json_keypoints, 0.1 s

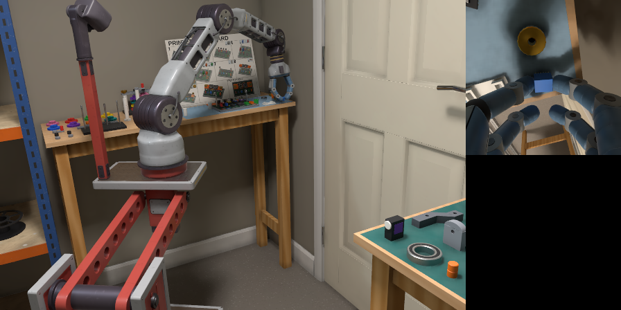R 878 -380 876, -11 -14 -98, 36 -93 9, 17, tips 18 -16 147, 18 17 147, -18 14 147, -18 -12 147. Base. Camera -1072 -509 1272, 93 18 -32, 17 -98 -6
{"arm": {"points": [891.5, -363.2, 994.6, 871.8, -362.8, 874.8, 884.9, -396.7, 878.1], "thumb": [18.3, -15.7, 147.2], "index": [18.4, 16.9, 147.4], "middle": [-18.4, 13.6, 146.7], "ring": [-18.4, -12.4, 147.0]}, "base": [0.0, 0.0, 0.000]}

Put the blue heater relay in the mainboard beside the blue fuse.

{"arm": {"points": [891.5, -363.2, 995.6, 871.9, -363.2, 875.9, 884.8, -396.3, 879.1], "thumb": [18.3, -15.5, 146.7], "index": [18.4, 16.2, 146.9], "middle": [-18.4, 8.6, 146.7], "ring": [-18.4, -6.4, 147.0]}, "base": [0.1, 0.0, 0.000]}
